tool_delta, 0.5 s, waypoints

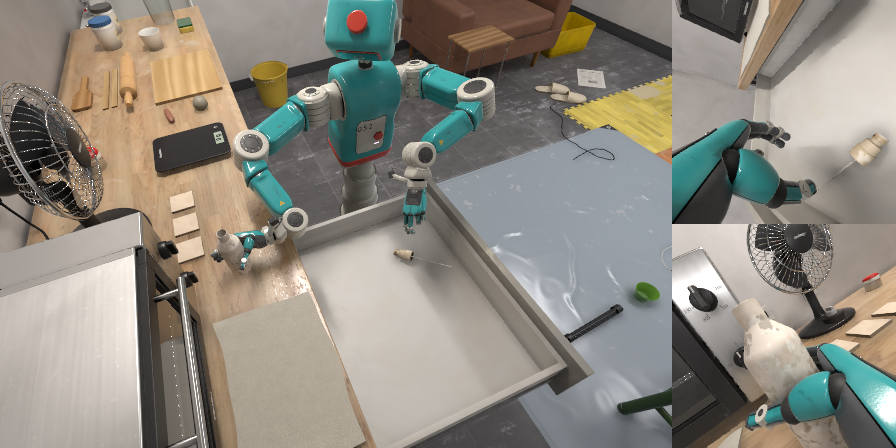R -257 607 412, -40 5 -92, -92 -7 39, 55, tips 10 -2 83, 13 65 83, 3 62 83, -8 60 80, -18 63 70. L 149 674 548, 22 97 -10, 39 1 92, 42, tips 10 -5 82, 15 -57 83, 4 -57 82, -7 -27 44, -14 -26 39. Camera 1588, -4 77 63, 100 6 0

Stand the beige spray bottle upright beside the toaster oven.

R501502476500500500508t500496499i500502500m500505500r500508500l499503498 L484499422500500500501t500501500i500500500m500500500r500500499l500500500
